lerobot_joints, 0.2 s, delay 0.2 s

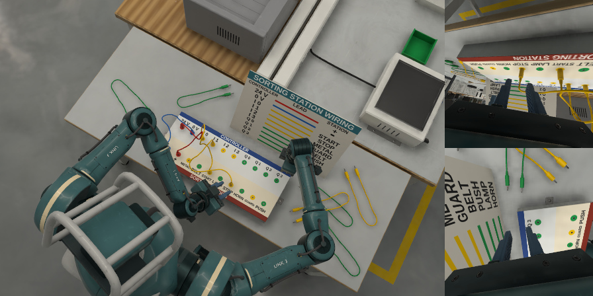R joints 72 42 -82 78 78 -83 -58, 534 -260 126, 0 0 -100, -100 -8 0, 30. L joints 80 -3 -122 114 21 -81 114, 347 -99 113, 66 -30 -69, 42 91 1, 31. Torso joints 472. Base. Camera 109 -214 1511, 25 13 -96, 49 -87 1
{"right_j1.pos": 72.0, "right_j2.pos": 42.0, "right_j3.pos": -82.2, "right_j4.pos": 78.5, "right_j5.pos": 78.0, "right_j6.pos": -82.9, "right_j7.pos": -58.2, "right_grip.pos": 27, "left_j1.pos": 80.3, "left_j2.pos": -3.1, "left_j3.pos": -122.2, "left_j4.pos": 114.4, "left_j5.pos": 20.7, "left_j6.pos": -81.1, "left_j7.pos": 113.8, "left_grip.pos": 28, "t1.pos": 472.3, "forward.pos": 0.0, "left.pos": 0.0, "turn_left.pos": 0.0}

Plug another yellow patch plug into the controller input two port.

{"right_j1.pos": 71.9, "right_j2.pos": 41.9, "right_j3.pos": -82.2, "right_j4.pos": 78.3, "right_j5.pos": 78.0, "right_j6.pos": -82.8, "right_j7.pos": -58.2, "right_grip.pos": 27, "left_j1.pos": 87.4, "left_j2.pos": 0.4, "left_j3.pos": -117.9, "left_j4.pos": 121.0, "left_j5.pos": 29.4, "left_j6.pos": -73.8, "left_j7.pos": 104.9, "left_grip.pos": 28, "t1.pos": 472.3, "forward.pos": 0.1, "left.pos": 0.2, "turn_left.pos": 0.0}
